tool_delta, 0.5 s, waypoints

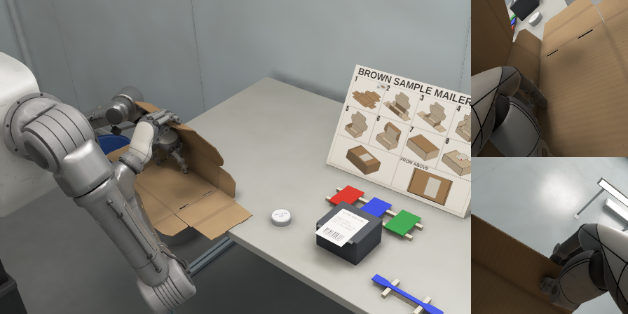R -237 820 1362, 63 25 74, 16 -97 19, 0, tips 19 52 130, 25 65 135, 7 63 136, -11 64 131. L -276 1029 1466, 5 99 10, -88 0 47, 53, tips 11 -6 134, 16 -104 134, 7 -47 75, -11 -44 66. Base. Camera 1846, -4 57 82, 100 8 0

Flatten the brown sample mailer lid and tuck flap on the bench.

R502540605543501500500t502521488i498484493m499487493r500498500 L500503508500504497498t500501500i501507501m500500502r500500503 B500500500
